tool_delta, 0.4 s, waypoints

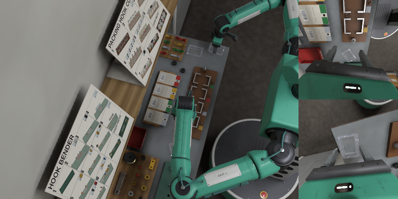R 316 1723 1113, 0 100 0, -37 0 -93, 74. L 97 1612 611, 0 100 0, 88 0 -48, 74. Base. Camera 1755, -4 91 41, 100 4 0

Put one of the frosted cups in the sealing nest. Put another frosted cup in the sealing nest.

R500500499 L442512556500500448500 B500500500
